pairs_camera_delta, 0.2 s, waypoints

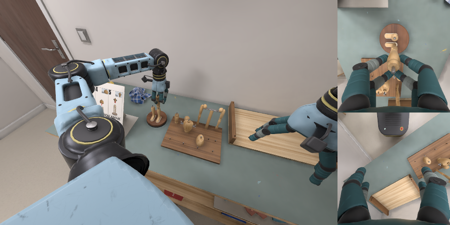R 278 92 304, 0 70 72, -62 -56 55, 112, tips 19 -66 131, 19 66 131, -19 66 131, -19 -66 131. L -43 -64 674, 0 70 72, 32 -68 66, 20, tips 19 18 131, 19 -18 131, -19 -7 128, -19 8 128. Base. Head 52 46. Camera 607, 0 -70 -72

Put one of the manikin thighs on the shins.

L: position x=+0 y=+2 z=+3 rotation rx=+0.0 ry=+0.0 rz=+0.0 grip=-15 thumb thumb_x=+0 thumb_y=-7 thumb_z=-2 index index_x=+0 index_y=+12 index_z=-4 middle middle_x=+0 middle_y=+0 middle_z=+0 | base forward=+0 left=+0 turn_left=+0.0 | head pan=-0.1 tilt=+0.0
